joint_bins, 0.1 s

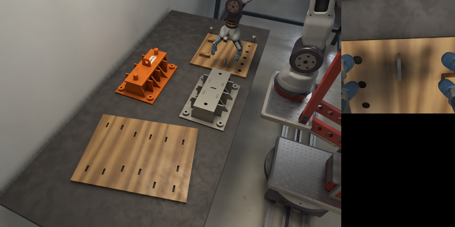R joints 4 5 137 1 38 -4, 634 -18 104, 0 1 -100, 100 0 0, 102, tips 19 -59 147, 18 59 147, -18 59 147, -18 -59 146. Torso joints 380. Base. Camera 462 1039 840, 27 -60 -75, -91 -41 0

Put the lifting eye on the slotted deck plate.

130 132 129 128 123 126 207 128 128 128 128 128 128 128 128 128 128 128 128 128 128 128 128
